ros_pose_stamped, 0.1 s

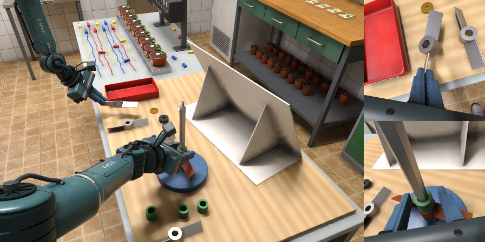R 565 194 102, 59 64 -50, 74 -68 0, 44. L 300 486 73, 56 17 -81, -16 -94 -30, 2. Camera 525 -356 656, 5 77 -63, 100 -6 0
right_pose: {position: {x: 0.5653, y: 0.1940, z: 0.1022}, orientation: {x: -0.794, y: -0.347, z: -0.457, w: 0.201}}
right_gripper: {position: 0.0437}
left_pose: {position: {x: 0.2999, y: 0.4856, z: 0.0729}, orientation: {x: -0.945, y: 0.119, z: -0.278, w: 0.124}}
left_gripper: {position: 0.0023}

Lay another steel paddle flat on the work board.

left_pose: {position: {x: 0.3018, y: 0.4846, z: 0.0684}, orientation: {x: -0.935, y: 0.138, z: -0.280, w: 0.167}}
left_gripper: {position: 0.0000}
